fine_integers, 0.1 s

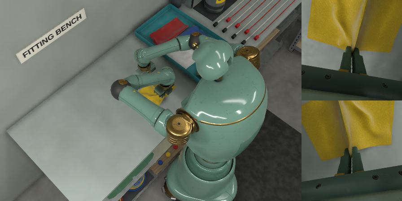R 526 -5 810, -16 0 -99, 4 100 0, 5. L 403 1 814, 9 -1 -100, -2 -100 1, 5. Base. Camera -161 704 2330, 34 -36 -87, -72 -69 1
52607,-549,81050,-558,-29798,12,483,40337,116,81370,31301,-376,1417,495,0,0,0

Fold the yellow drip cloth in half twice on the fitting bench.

52663,-493,83086,-636,-29751,-11,707,40531,219,83292,31368,-603,1420,718,-2,15,1
